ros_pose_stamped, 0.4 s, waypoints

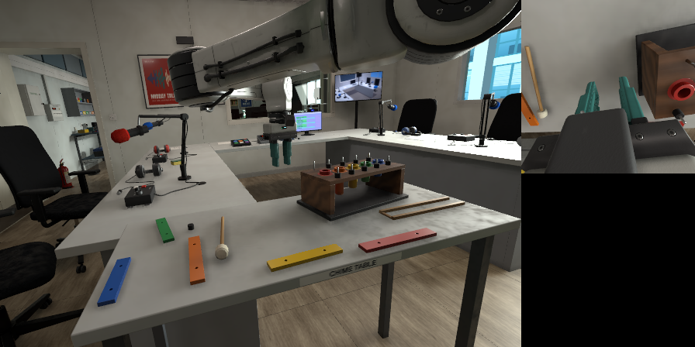R 800 -182 173, 0 0 -100, -22 -98 0, 32. Base. Camera 218 346 340, 77 -59 -25, -62 -78 -6
pose: {position: {x: 0.7996, y: -0.1823, z: 0.1726}, orientation: {x: 0.994, y: -0.109, z: 0.000, w: 0.001}}
gripper: {position: 0.0318}
base: {forward: 0.0000, left: 0.0000, turn_left: 0.000}

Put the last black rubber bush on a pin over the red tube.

pose: {position: {x: 0.8544, y: -0.0378, z: 0.1515}, orientation: {x: 0.994, y: -0.109, z: 0.000, w: 0.000}}
base: {forward: 0.0001, left: 0.0001, turn_left: 0.000}
